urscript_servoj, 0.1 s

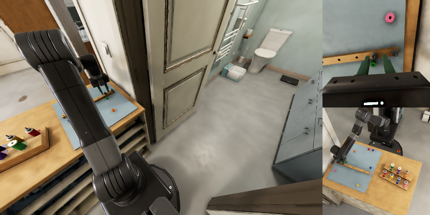R joints 14 46 64 0 69 -11, 624 -208 51, 0 0 -100, -5 -100 0, 34. Torso joints 396. Base. Head -45 48. Camera -112 -57 576, 47 -47 -75, -71 -71 0
servoj([0.2445, 0.8072, 1.1252, -0.0003, 1.2061, -0.1962])
rq_move(177)
set_torso([0.396])
set_base([0.000, 0.000, 0.0000])
set_head([-0.7869, 0.8392])

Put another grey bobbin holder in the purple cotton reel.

servoj([0.2418, 0.8172, 1.1251, -0.0001, 1.1964, -0.1934])
set_base([0.000, 0.000, 0.0001])
